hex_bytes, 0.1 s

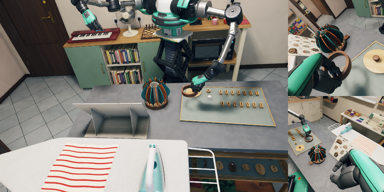R -344 447 1283, 38 90 22, 28 12 -95, 0, tips 16 35 124, 16 58 125, 6 43 74, -10 40 66, -21 39 59. L 244 831 1014, -3 100 2, 95 3 -30, 4, tips 15 -35 124, 24 -53 126, 6 -54 125, -10 -40 58, -21 -41 53. Base. Camera 1764, -8 63 77, 99 13 0

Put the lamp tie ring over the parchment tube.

800800800800800800FFF8008008008008008008008008008008008008008008007EB6FE76A81780B86AFFF800800800800800800800800800800800800800800800800800800
